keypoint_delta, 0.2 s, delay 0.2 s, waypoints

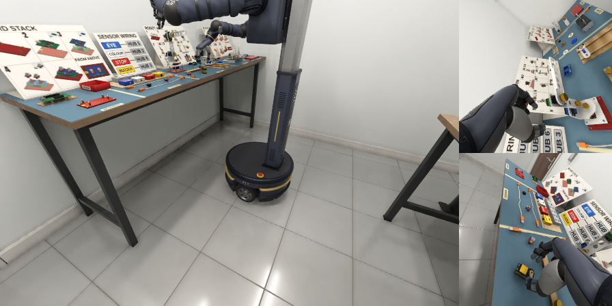R -168 203 1394, 0 100 0, -88 0 -48, 38, tips 15 20 124, 24 73 125, 6 73 125, -10 40 66, -22 39 59. L -426 10 1425, -26 95 17, -11 15 -98, 20, tips 15 -23 124, 15 -71 125, 6 -43 74, -10 -40 66, -22 -40 60. Base. Camera 1127, 1 55 83, 100 -2 0

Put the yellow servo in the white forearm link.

R501502499494501498502500503t500500500i500500500m500500500r500500500l501500500 L456501494561507526546501515t500500500i500500500m500500499r500500500l500500500 B500500501
